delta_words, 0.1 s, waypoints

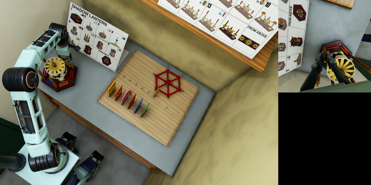R -292 1161 618, 0 100 0, -4 0 -100, 15. Base. Camera 1321, 11 93 34, 99 -12 0

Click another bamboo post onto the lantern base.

R down 3 tipaway 0 close 15 B500501500
